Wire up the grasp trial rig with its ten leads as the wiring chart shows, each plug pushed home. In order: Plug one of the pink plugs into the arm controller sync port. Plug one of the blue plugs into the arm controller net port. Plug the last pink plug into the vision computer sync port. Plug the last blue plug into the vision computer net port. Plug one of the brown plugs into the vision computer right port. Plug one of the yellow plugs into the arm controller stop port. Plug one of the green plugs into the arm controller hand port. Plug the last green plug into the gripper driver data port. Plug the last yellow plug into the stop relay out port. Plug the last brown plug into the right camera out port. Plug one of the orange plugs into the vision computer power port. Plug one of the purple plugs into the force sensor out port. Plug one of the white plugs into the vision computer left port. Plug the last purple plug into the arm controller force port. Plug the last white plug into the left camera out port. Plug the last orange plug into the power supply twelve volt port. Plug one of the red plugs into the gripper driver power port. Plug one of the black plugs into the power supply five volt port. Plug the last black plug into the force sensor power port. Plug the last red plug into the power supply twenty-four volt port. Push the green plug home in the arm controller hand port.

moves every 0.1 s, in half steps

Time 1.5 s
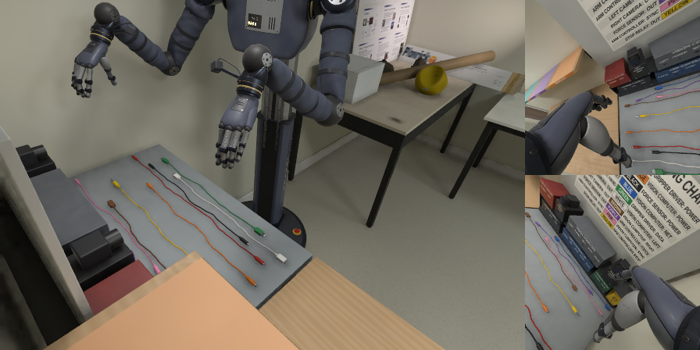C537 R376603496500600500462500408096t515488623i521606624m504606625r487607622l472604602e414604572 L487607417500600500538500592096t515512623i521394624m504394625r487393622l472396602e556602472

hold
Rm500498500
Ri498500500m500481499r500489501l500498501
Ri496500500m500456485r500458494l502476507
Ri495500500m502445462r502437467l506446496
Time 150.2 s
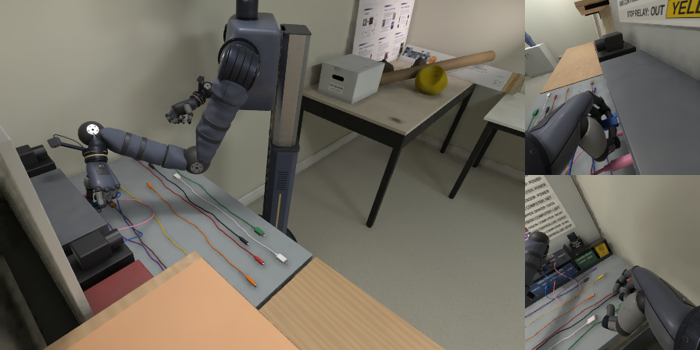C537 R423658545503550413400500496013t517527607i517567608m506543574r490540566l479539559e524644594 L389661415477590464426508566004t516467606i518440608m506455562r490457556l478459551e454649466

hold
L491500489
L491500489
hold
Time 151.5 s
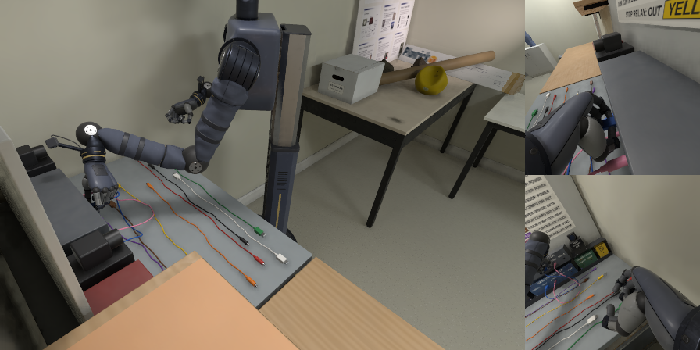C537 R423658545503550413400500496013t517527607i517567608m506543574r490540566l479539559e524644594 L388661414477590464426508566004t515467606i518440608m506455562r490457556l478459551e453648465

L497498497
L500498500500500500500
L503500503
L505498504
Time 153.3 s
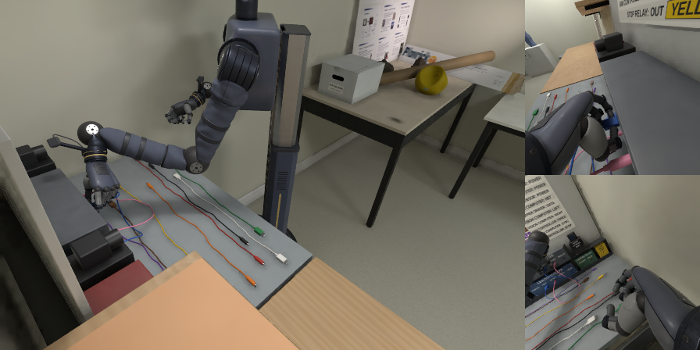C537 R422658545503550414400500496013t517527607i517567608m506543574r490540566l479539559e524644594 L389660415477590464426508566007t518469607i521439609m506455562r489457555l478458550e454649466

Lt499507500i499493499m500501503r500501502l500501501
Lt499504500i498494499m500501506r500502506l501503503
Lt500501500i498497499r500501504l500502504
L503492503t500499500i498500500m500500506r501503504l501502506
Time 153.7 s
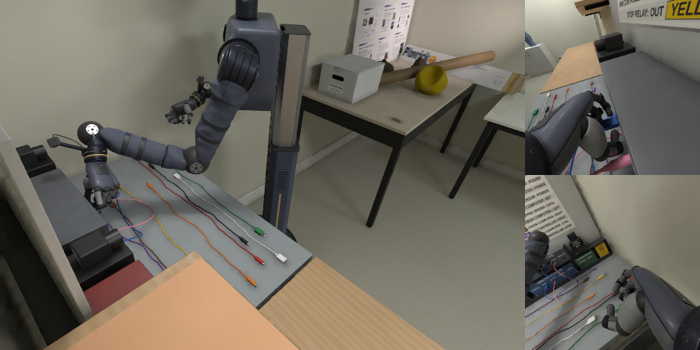C537 R422658545503550414400500496013t517527607i517567608m506543574r490540566l479539559e524644594 L389660414477590464426508566015t517474607i519432608m506456567r490459560l478460553e454649466

L509480506i498501500m500500503r500501505
L510472517500506500500m500500505l501500504
L509466529499512502500r500499503l500500502e509504521
L505466541501520502500m500500503r500500502l500500502
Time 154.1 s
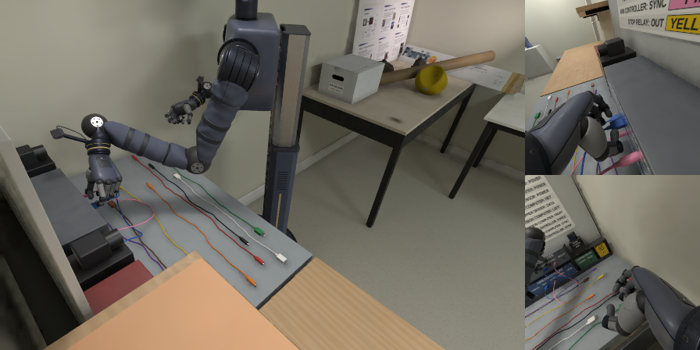C537 R422658545503550414400500496013t517527607i517567608m506543574r490540566l479539559e524644594 L390655418475590465429507570014t517473607i517433608m506456573r490460565l479461559e455649468

L501470548501526502500
L499476549501530504500r500500501e526510505
L497480549501532504500
L495482548501532502500
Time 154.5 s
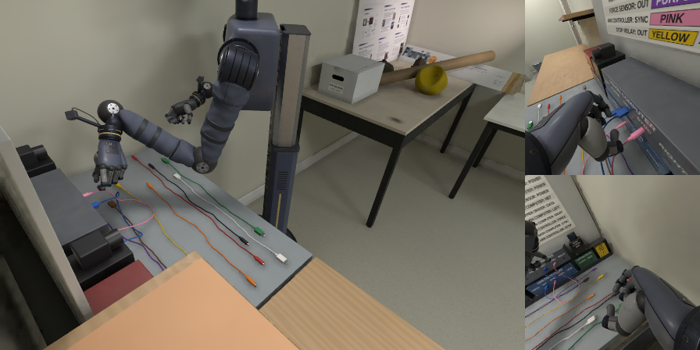C537 R422658545503550414400500496013t517527607i517567608m506543574r490540566l479539559e524644594 L390649429465590472445505584014t517473607i517433608m506456574r490460566l479461560e460651471

L492486554503532503500e520506503
L486490560503532505500e518506495
L481496563501532504500
L473502569501530502500e506502508
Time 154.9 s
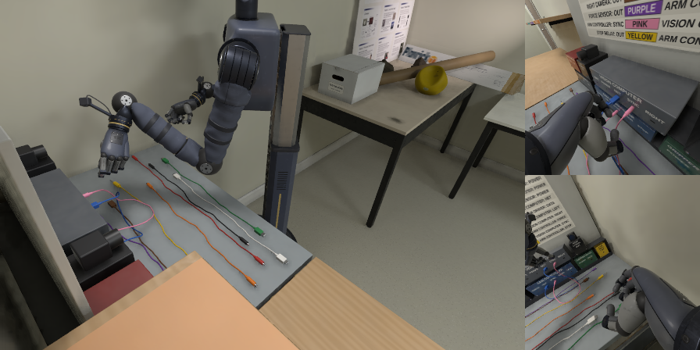C537 R422658545503550414400500496013t517527607i517567608m506543574r490540566l479539559e524644594 L387647442457589483467503594014t517473607i517433608m506456574r490460566l479461560e464652471

L463506575501528502500e497500503
L458510578501528504500e490498497
L457514575503526505500e489496501
L457512573503526503500e485494500
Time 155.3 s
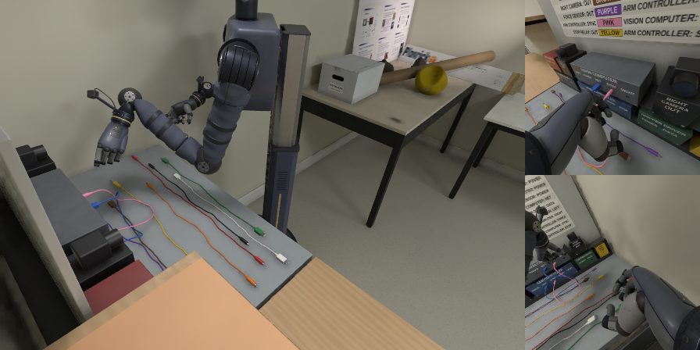C537 R422658545503550414400500496013t517527607i517567608m506543574r490540566l479539559e524644594 L378649459453588493487501599014t517473607i517433608m506456574r490460566l479461560e462652472

L459508574501526502500e477492492
L460510572501526502500
L458512571503526503500
L459512576503526505500e481492507
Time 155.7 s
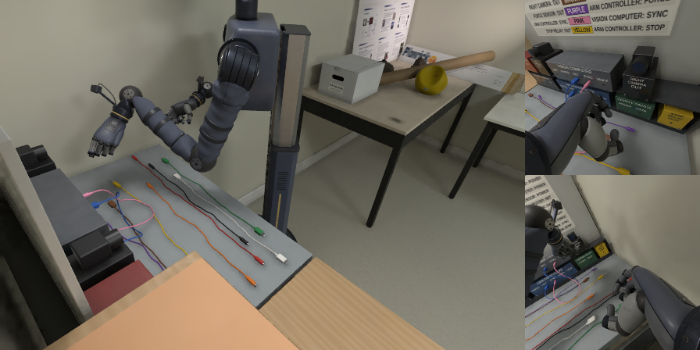C537 R422658545503550414400500496013t517527607i517567608m506543574r490540566l479539559e524644594 L368651476451587503507500600014t517473607i517433608m506456574r490460566l479461560e458650473

L460510578501526504500e472488490
L465510567501524502500
L471508552503520503500
L477506539503514503500e488494505
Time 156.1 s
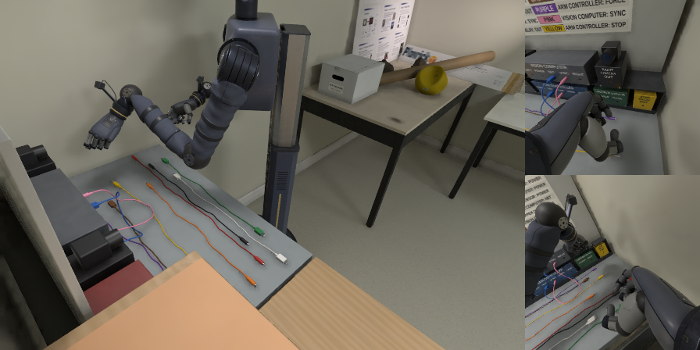C537 R422658545503550414400500496013t517527607i517567608m506543574r490540566l479539559e524644594 L360654491450586513524499597014t517473607i517433608m506456574r490460566l479461560e453648474

L482504528501510502500e483492493
L489502516500508500500
hold
L500500500
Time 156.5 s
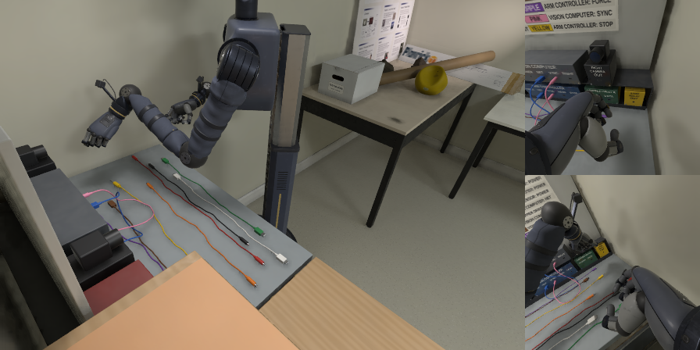C537 R422658545503550414400500496013t517527607i517567608m506543574r490540566l479539559e524644594 L358654495451585516529499596014t517473607i517433608m506456574r490460566l479461560e451647473

hold
hold
L504506495500502500500
L505514491500504500500
L504520485500508500500e512508470
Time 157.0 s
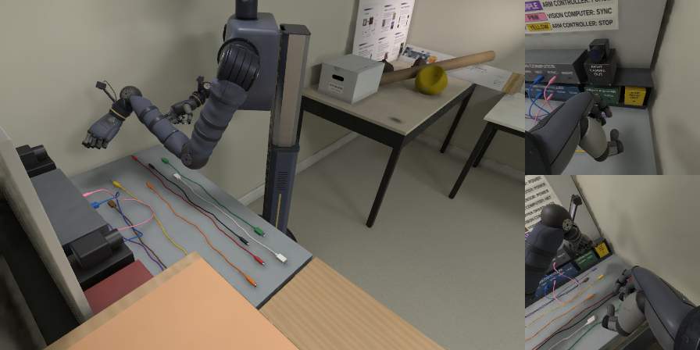C537 R422658545503550414400500496013t517527607i517567608m506543574r490540566l479539559e524644594 L358656494451585516531499595014t517473607i517433608m506456574r490460566l479461560e452648471

L504526478500512500500e511506451
L505536474500514500500e514502435
L508542471500516500500e516498428
L508544469500518500500i500499500
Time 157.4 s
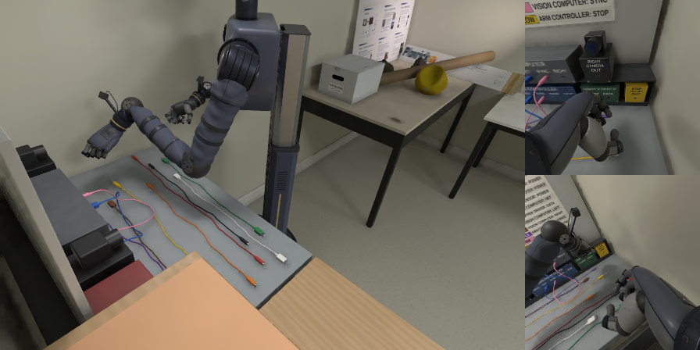C537 R422658545503550414400500496013t517527607i517567608m506543574r490540566l479539559e524644594 L359663489453586521540500592014t517473607i517433608m506456574r490460566l479461560e455649458

L510544470498520499500e537506456
L510542470498518499500
L510542470501518498500
L507542467501518498500
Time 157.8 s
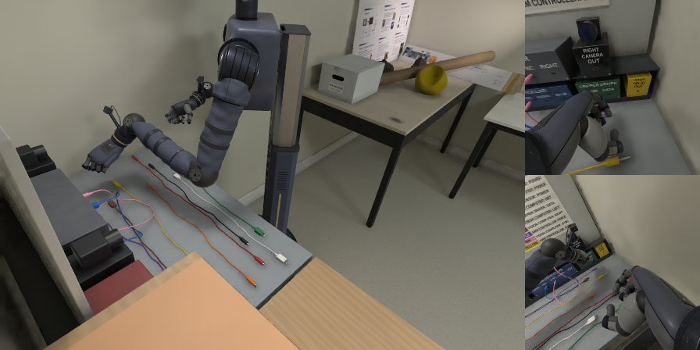C537 R422658545503550414400500496013t517527607i517567608m506543574r490540566l479539559e524644594 L362673483457586527553500585014t517473607i517432608m506456574r490460566l479461560e463649449

L505542466500518500500
L507542469500518500500
L510542470498516499500t500501500
L514542471498512499500
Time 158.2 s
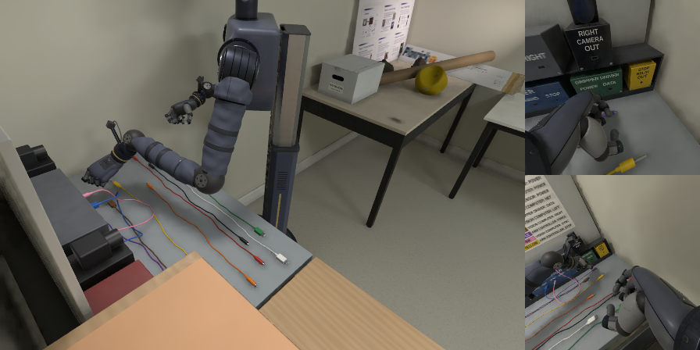C537 R422658545503550414400500496013t517527607i517567608m506543574r490540566l479539559e524644594 L363682476461587532564500577015t517474607i517432608m506456574r490460566l479461560e469648440

L520540472500508500500
L524536471
L529534471500502500500e531492471
L529532469
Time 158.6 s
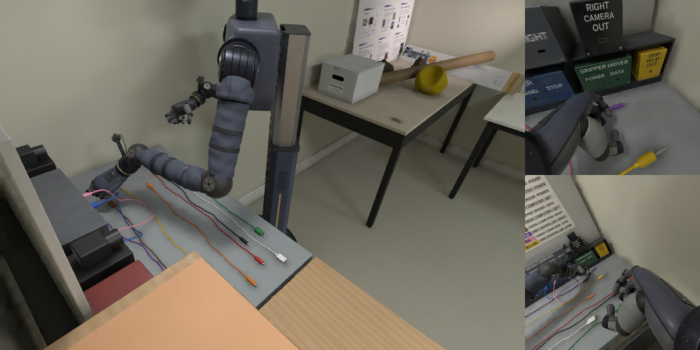C537 R422658545503550414400500496013t517527607i517567608m506543574r490540566l479539559e524644594 L369690470463587533567500575015t517474607i517432608m506456574r490460566l479461560e475647434

L529532469
L528522472
L525514476
L520508481
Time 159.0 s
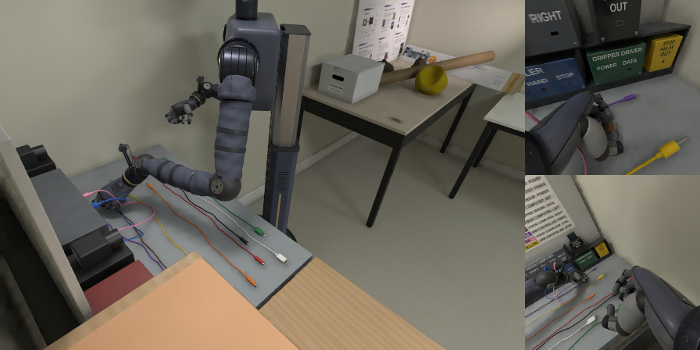C537 R422658545503550414400500496013t517527607i517567608m506543574r490540566l479539559e524644594 L375695464463587533567500574015t517474607i517432608m506456574r490460566l479461560e481645430

L515504483
L508502492
hold
hold
hold
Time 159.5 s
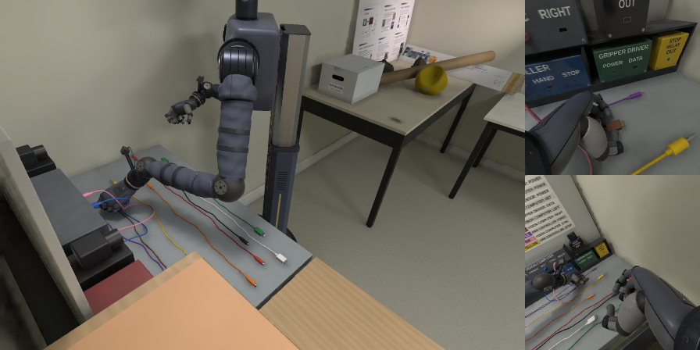C537 R422658545503550414400500496013t517527607i517567608m506543574r490540566l479539559e524644594 L377696462463587533567500574015t517474607i517432608m506456574r490460566l479461560e484645429

hold
L500502500l501500500
L501508498501502502500
L502512499
L502510499502502501500
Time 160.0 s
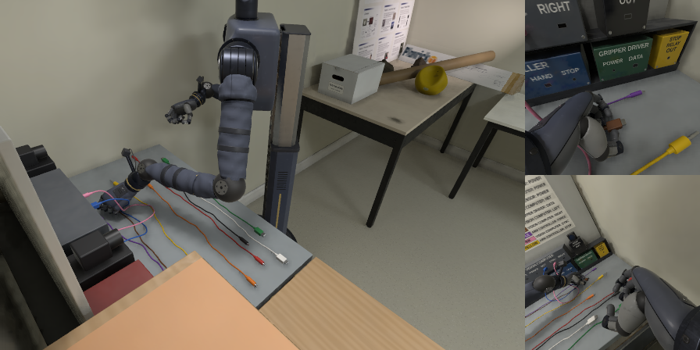C537 R422658545503550414400500496013t517527607i517567608m506543574r490540566l479539559e524644594 L377698461462586534568500574015t517474607i517432608m506456574r490460566l479461560e484645429

L500508500502504501500
L500508500
L500506500501502502500
L500500500500500500500l499500500
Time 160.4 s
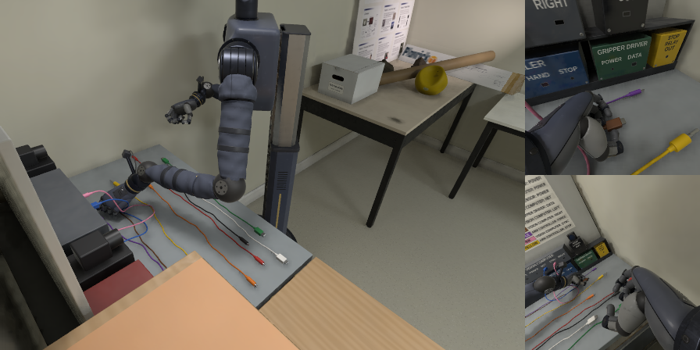C537 R422658545503550414400500496013t517527607i517567608m506543574r490540566l479539559e524644594 L377699461463586535569500572015t517474607i517432608m506456574r490460566l480461560e484644428

L500498500500500500500
L499498502
hold
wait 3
L502500501
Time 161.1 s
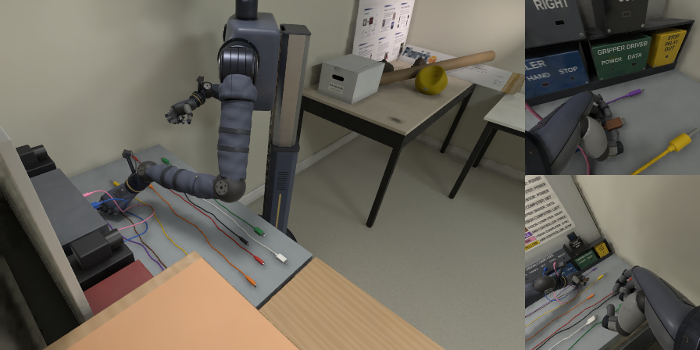C537 R422658545503550414400500496013t517527607i517567608m506543574r490540566l479539559e524644594 L377698461463586536569500572015t517474607i517432608m506456574r490460566l478461560e484644428

L506502502499500498500
L506502502497500497500
L501502502497500497500
L498502501497500497500
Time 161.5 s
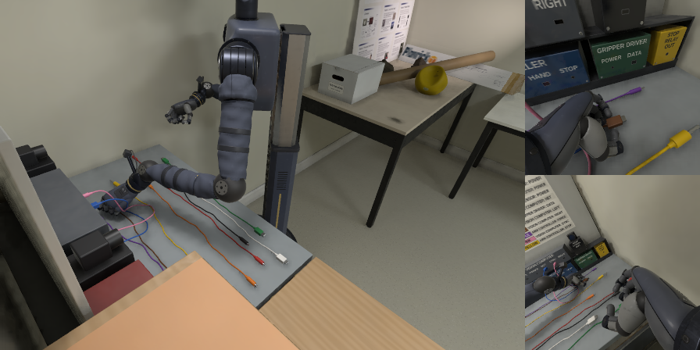C537 R422658545503550414400500496013t517527607i517567608m506543574r490540566l479539559e524644594 L378699462464587534569500572015t517474607i517432608m506456574r490460566l478461560e484644428

L498502499497500497500
L500502500
L502504501
L500504500
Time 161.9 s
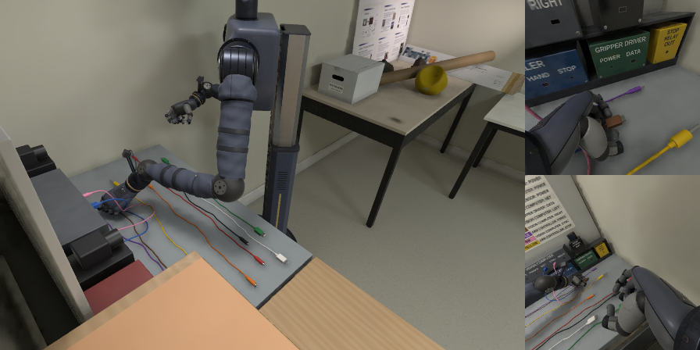C537 R422658545503550414400500496013t517527607i517567608m506543574r490540566l479539559e524644594 L378699462466588533569500572015t517474606i517432608m506456574r490460566l478461559e483645429

L500504500
L500500500
hold
hold
hold
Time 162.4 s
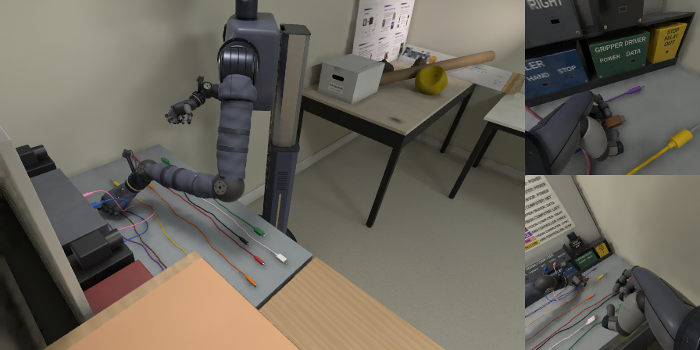C537 R422658545503550414400500496013t517527607i517567608m506543574r490540566l479539559e524644594 L378699462466588533569500572015t517474606i517432608m506456574r490460566l478461559e483645429

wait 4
L500502500t500498500i500502500
Lt500495500i500505500
hold
Li501505500
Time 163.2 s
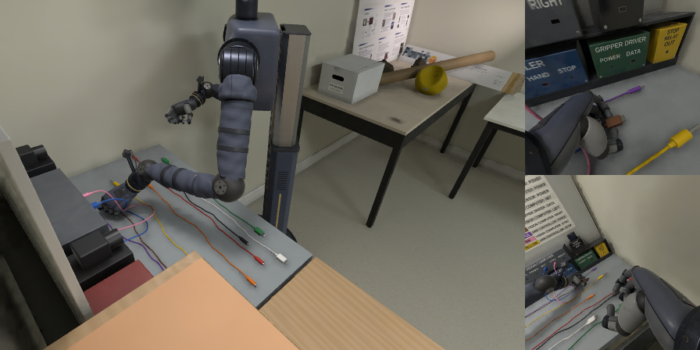C537 R422658545503550414400500496013t517527607i517567608m506543574r490540566l479539559e524644594 L378699462466588533569500572009t518470606i518436608m506456574r490460566l478461559e483645429

Lt500498500i501505500
L500504500i501505500
Lt500502500i500501500
L500502500t500497499i500504498m500500499r500500499l500500499
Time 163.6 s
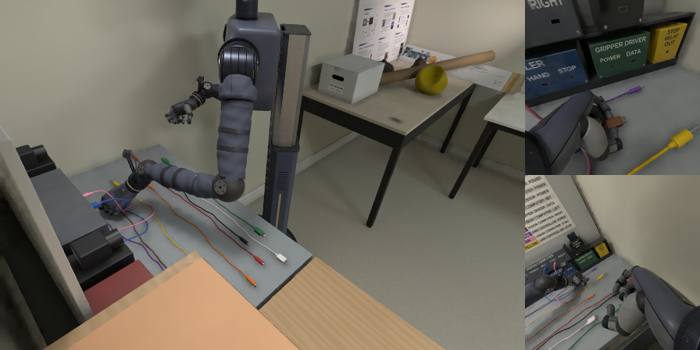C537 R422658545503550414400500496013t517527607i517567608m506543574r490540566l479539559e524644594 L378699462466588533569500572008t518470606i518439608m506456574r490460566l478461559e483645429

Lt500493497i501507496m500500497r500500497l501500497
Lt500492497i501509496
Lt500492497m500500497r500500497l501499497
Lm500500497r500500497l501499497
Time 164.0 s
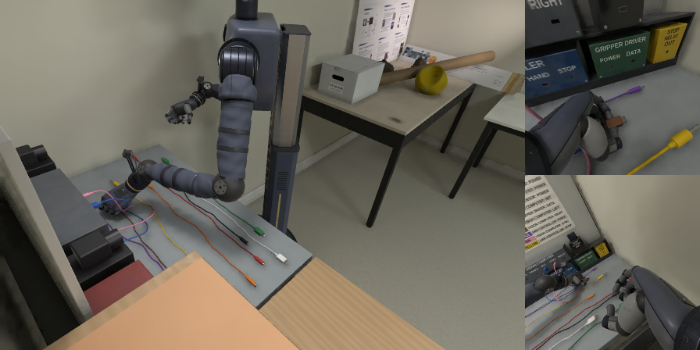C537 R422658545503550414400500496013t517527607i517567608m506543574r490540566l479539559e524644594 L378699462466588533569500572006t518469606i518440608m507456570r490460562l479461556e483645429

Lm500500497
L500500500i502509496m500500497r500500497l500500498
L497496503
L492492506m500500497r500499497l500500498
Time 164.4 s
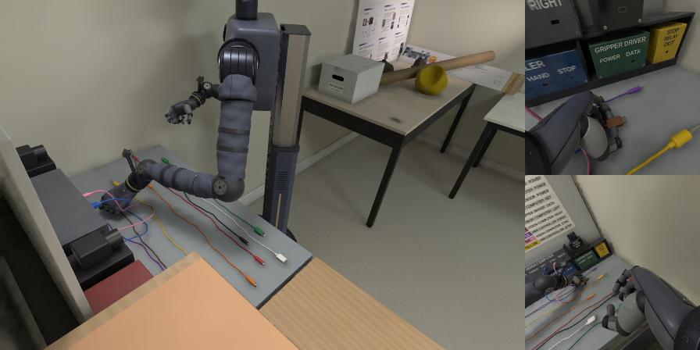C537 R422658545503550414400500496013t517527607i517567608m506543574r490540566l479539559e524644594 L377699462466588533569500572006t518468607i519440609m507456567r490460559l479460554e483645429

L487484511t500496498i501507497m500500497l500499498
L484478514501498498500t500497498i500506497
L481468518499492498500m500499499r500498499
L480460519498486499500
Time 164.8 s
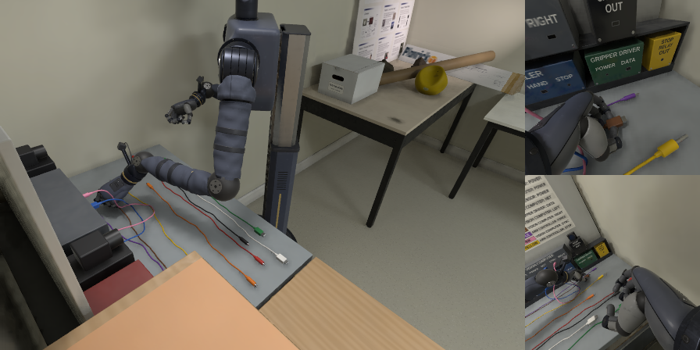C537 R422658545503550414400500496013t517527607i517567608m506543574r490540566l479539559e524644594 L374693465465588531566500575006t518468607i518440609m507455564r490458557l479459552e480646431

L479456515498480499500l500500501
L482460512498476499500
L485462510498474499500t500496498m500500501r499500501
L488468507499472498500t500497498e471510538
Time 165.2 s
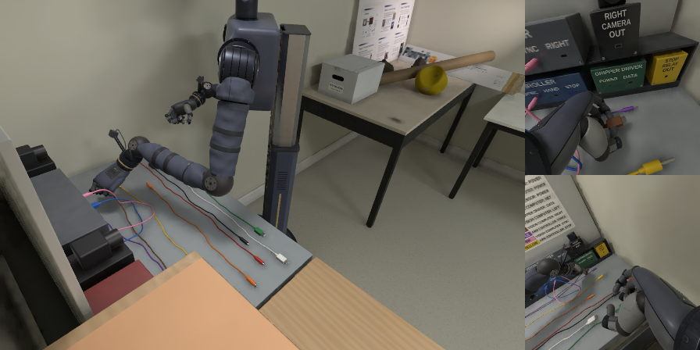C537 R422658545503550414400500496013t517527607i517567608m506543574r490540566l479539559e524644594 L370685467461589523551500586006t518468607i518440609m507455565r490458558l478459553e475649440

L489470503498472499500t500496498
L491472504498472499500t500497498
L491472502498472499500
L494474500498474499500
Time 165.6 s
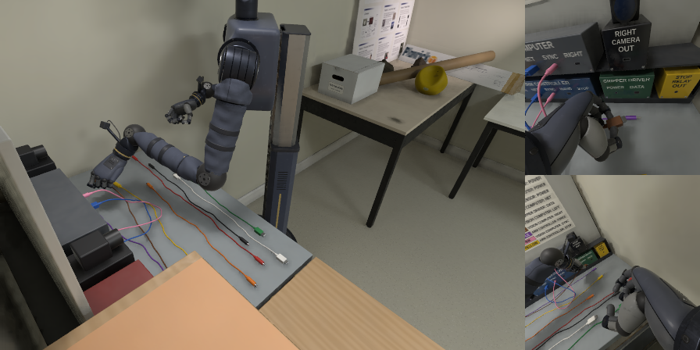C537 R422658545503550414400500496013t517527607i517567608m506543574r490540566l479539559e524644594 L368678467457589513532501595006t518468607i518440609m507455565r490458558l478459553e469651448

L496474499498474499500
L497476497498472499500
L497476495498472499500
L498478493499472498500e471496523
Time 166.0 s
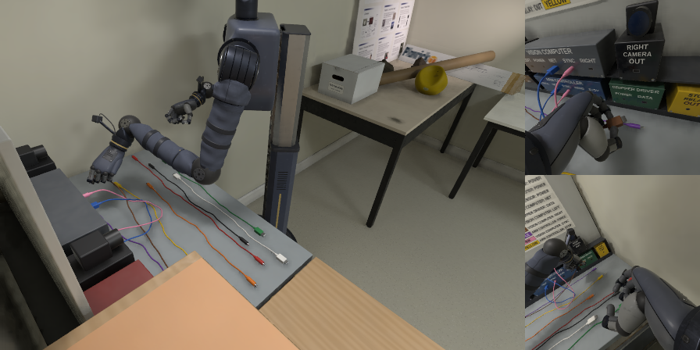C537 R422658545503550414400500496013t517527607i517567608m506543574r490540566l479539559e524644594 L367673466456590504512502599006t518468607i518440609m507455565r490458558l478459553e463651456

L499478489499474498500
L501480488498474499500
L502482486498472499500
L504484486498472499500
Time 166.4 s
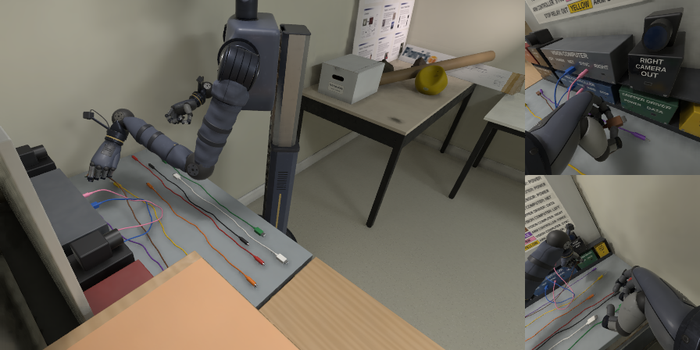C537 R422658545503550414400500496013t517527607i517567608m506543574r490540566l479539559e524644594 L367669463457590493491503600006t518468607i518440609m507455565r490458558l478459553e458650460

L504484486498472499500
L504484485499474498500
L505482483499474498500
L507484481498472499500
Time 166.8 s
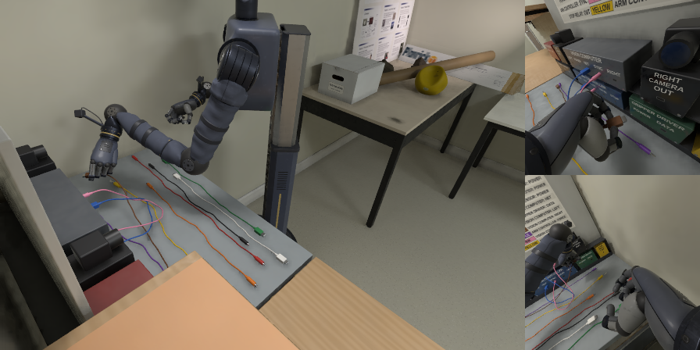C537 R422658545503550414400500496013t517527607i517567608m506543574r490540566l479539559e524644594 L369665459460590484471504596006t518468607i518440609m507455565r490458558l478459553e453648465

L505486481498472499500
L505486481498472499500e486494538
L506486479498472499500e489494555
L505488481498474499500t499496498e489492557
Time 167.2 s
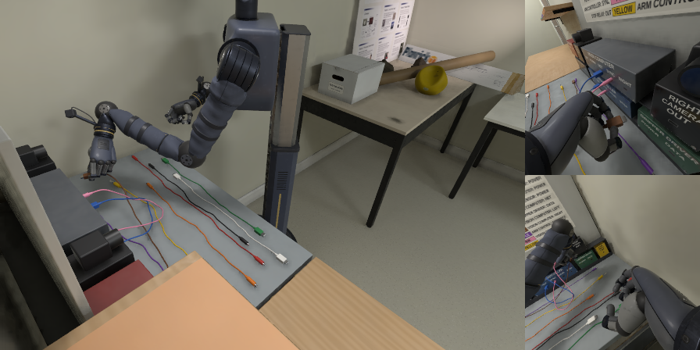C537 R422658545503550414400500496013t517527607i517567608m506543574r490540566l479539559e524644594 L370662454464590475452505587006t518468607i518440609m507455565r490458558l478459553e450647472

L505488481496474499500t499497498e484488550
L506488479498472499500e482484545
L505488474498472499500t500497498e478482535
L504492470498474499500e477482525
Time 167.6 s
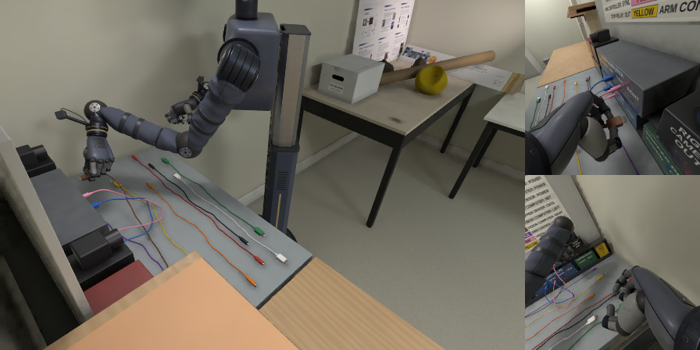C537 R422658545503550414400500496013t517527607i517567608m506543574r490540566l479539559e524644594 L371660449471590467435507576006t517468607i518440609m507455565r490458558l478459553e446644482

L503498466498478499500
L501504465498484499500
L500506469498490499500
L500506477
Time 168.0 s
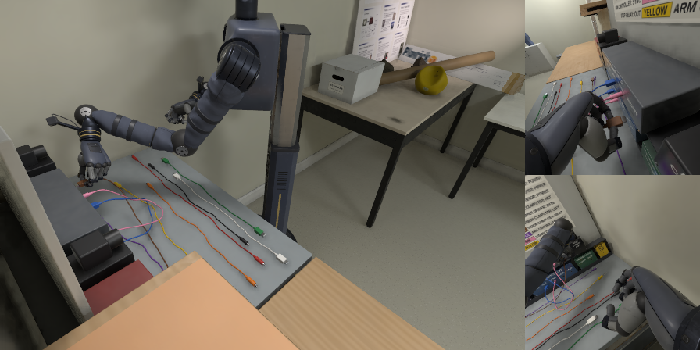C537 R422658545503550414400500496013t517527607i517567608m506543574r490540566l479539559e524644594 L372661442475590463427508568006t518468607i518440609m507455565r490458558l478459553e442642481

L499504487500498500500
hold
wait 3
L501498498
hold
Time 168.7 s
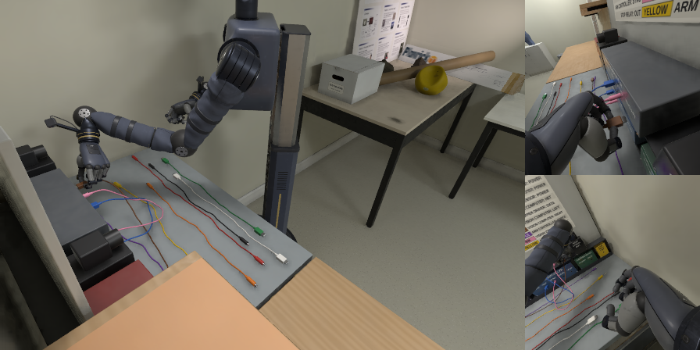C537 R422658545503550414400500496013t517527607i517567608m506543574r490540566l479539559e524644594 L372661440475590463427508568006t518468607i518440609m507455565r490458558l478459553e442641480

L499496498
L497496495498500499500
L498496493498502501500
L497496495
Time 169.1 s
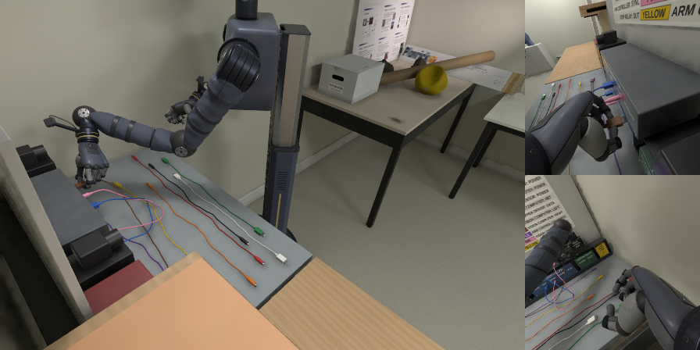C537 R422658545503550414400500496013t517527607i517567608m506543574r490540566l479539559e524644594 L371660439474589462428508569006t518468607i518440609m507455565r490458558l478459553e442641480

L499496498e499500489
L499496498
hold
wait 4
L498500499
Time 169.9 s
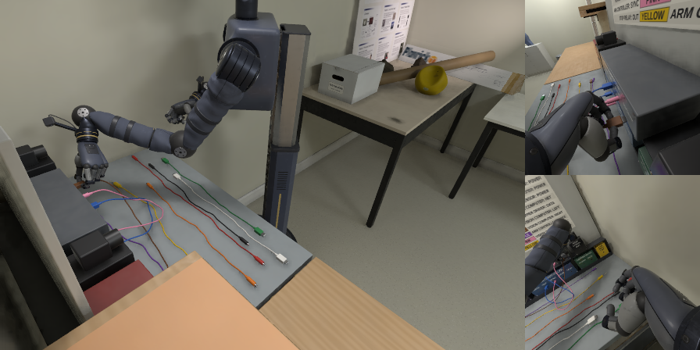C537 R422658545503550414400500496013t517527607i517567608m506543574r490540566l479539559e524644594 L371660439474589462428508569006t518468607i518440609m507455565r490458558l478459553e442641478

L496500499
L496500499
L497500497
hold
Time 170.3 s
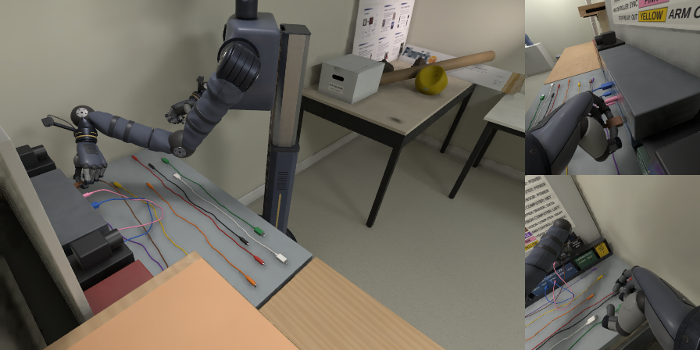C537 R422658545503550414400500496013t517527607i517567608m506543574r490540566l479539559e524644594 L370660439474589462428508569006t518468607i518440609m507455565r490458558l478459553e441641478

L499500498
L499500498
L499500498
L497500495
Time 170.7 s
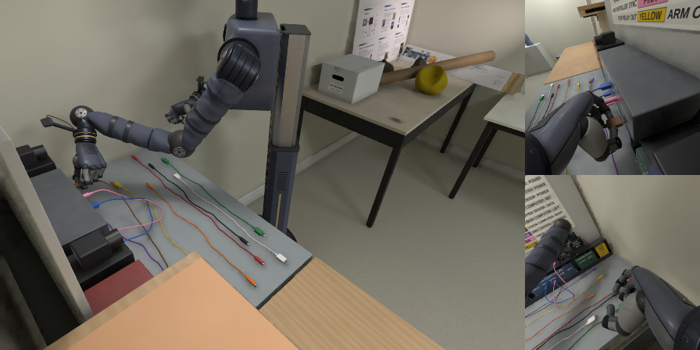C537 R422658545503550414400500496013t517527607i517567608m506543574r490540566l479539559e524644594 L370660438474589462428508569006t517468607i518440609m507455565r490458558l478459553e441641478

Le497500489
L497500495m500501501
L497500495t500496498m500501500
L497500497i502507497m500500499r500500499l500499499
